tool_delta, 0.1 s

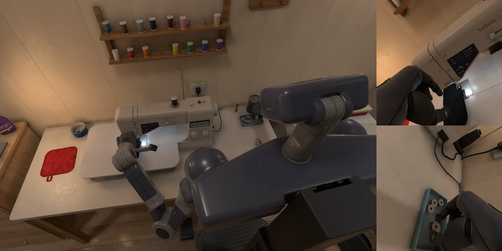R 383 962 852, 9 96 28, -99 5 15, 7, tips 15 31 124, 15 61 125, 7 44 67, -10 41 60, -21 40 54. L -274 776 537, -9 95 30, 26 31 -91, 12, tips 15 -28 125, 15 -66 126, 6 -44 74, -10 -40 66, -22 -39 60. Base. Camera 1749, -3 77 64, 100 4 0

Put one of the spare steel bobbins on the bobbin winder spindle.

R494499479500500501493t500506498i501494498m500500500r500500500l500500500 L500500500500500500501t500499500i500500500m500500500r500500500l500500500 B500500500
